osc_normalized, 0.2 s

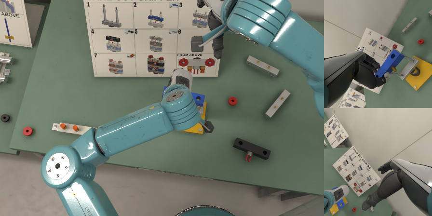R 527 15 1328, 0 0 -100, 100 0 0, 96, tips 15 -12 123, 21 106 124, 4 106 125. L 506 86 1052, 12 23 -97, -90 44 -1, 20, tips 15 -29 124, 22 -64 125, 4 -64 125. Base. Camera 174 193 1960, 31 -7 -95, -20 -98 1

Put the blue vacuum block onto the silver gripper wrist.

[0.000, 0.000, 0.000, 0.000, 0.000, 0.000, -1.00, 0.000, 0.000, 0.000, 0.000, 0.000, 0.000, 0.000, 0.000, 0.000, 0.038, -0.083, -0.006, 0.004, 0.006, 0.121, 0.89, 0.000, 0.000, 0.000, 0.000, 0.000, 0.000, 0.000, 0.000, 0.000, 0.000, 0.000, 0.000]
